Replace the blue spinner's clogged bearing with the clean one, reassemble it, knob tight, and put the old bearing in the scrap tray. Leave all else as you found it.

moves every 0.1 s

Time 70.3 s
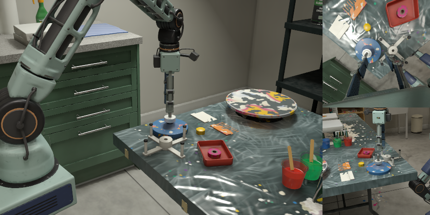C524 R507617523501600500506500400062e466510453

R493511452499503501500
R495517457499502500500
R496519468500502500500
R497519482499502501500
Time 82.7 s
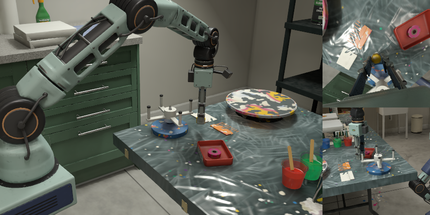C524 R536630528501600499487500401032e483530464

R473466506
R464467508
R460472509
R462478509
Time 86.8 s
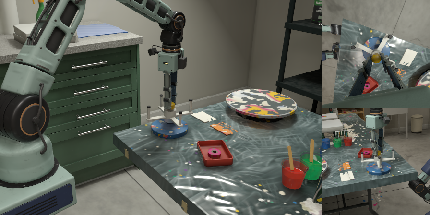C524 R509620533500600501548499587032e450515477

R500502501500556500500e487505513
R500502501500555500500
R500502501500555500500
R500502501500555500500
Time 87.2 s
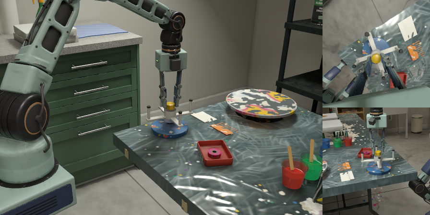C524 R509620533500600501598499522032e445517482

R500502500500551500514
R500502500500532500500
R500502501500512500500
hold
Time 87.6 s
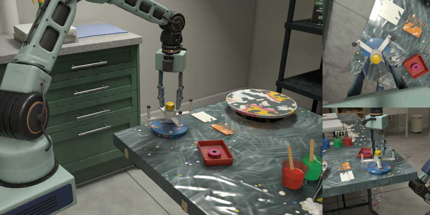C524 R509621534501600501596500473046e442519485

R500499500500497500500
R499499500500484500500
R500500500500469500500
R500500500500457500500
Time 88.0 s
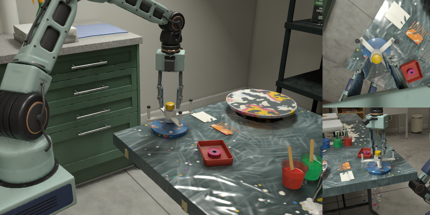C524 R509621534501600501600499496046e444518484

R501500500500449500500
R500500499500445500500
R500500500500444500500
R500500500500445500500
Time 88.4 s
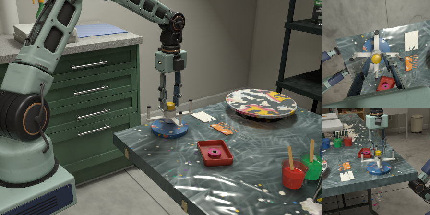C524 R509621534500600501572499570046e448516479

R500500500500445500500
R500500500500445500500
R500500500500446500500
R500500500500445500500
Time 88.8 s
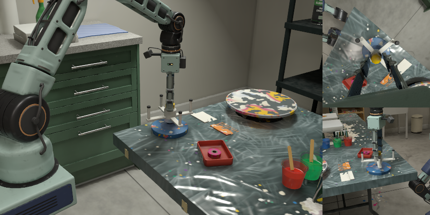C524 R509621534500600501496499600046e453515475

R500500500500446500500
R500500500500445500500
R500500500500444500500
R500500500500445500500
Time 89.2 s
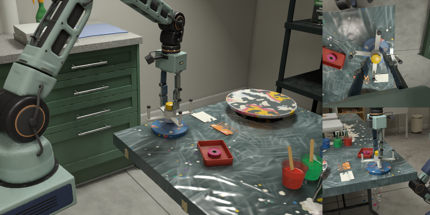C524 R509621534500600500423500564046e457514471

R500500500500445500500
R500500500500444500500
R500500500500446500500
R500500500500446500500
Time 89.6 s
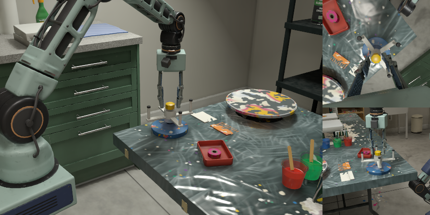C524 R509620533500600500401500486046e462515468

R500500500500445500500
R500500500500445500500
R500500500500445500500
R501500500500445500500
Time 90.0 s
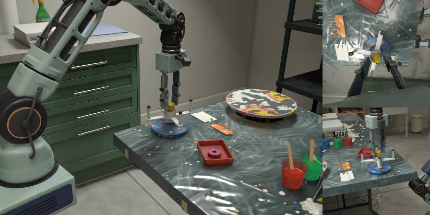C524 R509620533500600500445500417046e467516464

R500501500500446500500
R500501500500445500500
R500500500500447500500
R500500500500453500500
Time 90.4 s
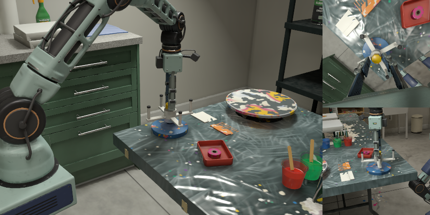C524 R509621533500600500514499401046e471518461

R500500500500462500500
R500500500500478500500
hold
hold
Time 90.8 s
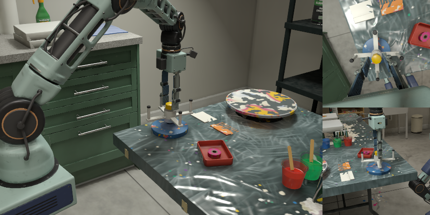C524 R509621534500600500557499418046e474519460

R500500499500501500460
R500500500500500500460
R500500500500500500460
R500500500500500500461
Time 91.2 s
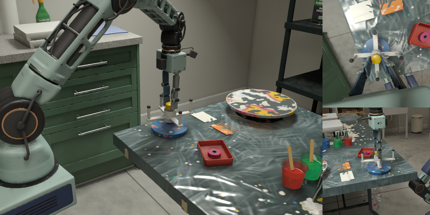C524 R509621533500600500557499418033e474519459

hold
hold
hold
hold
